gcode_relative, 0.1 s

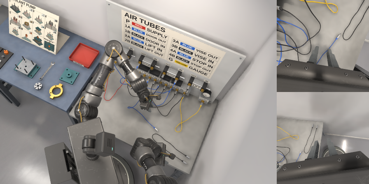R 408 -118 280, 43 -21 -88, -43 -90 0, 28. L 463 242 128, 26 -21 -94, -64 -77 -1, 28. Base. Camera 110 -330 1692, 18 40 -90, 94 -32 5

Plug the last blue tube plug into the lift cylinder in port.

T2 G91 G1 X-1.4 Y-14.5 Z-11.3 A-2.6 B-2.4 C-5.1 S28.4
